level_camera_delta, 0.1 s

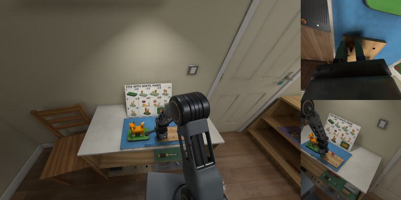R 72 717 390, 0 100 0, -43 0 90, 23. Base. Camera 761, 0 66 75, 100 0 0

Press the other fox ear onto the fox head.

R500503500 B500500500
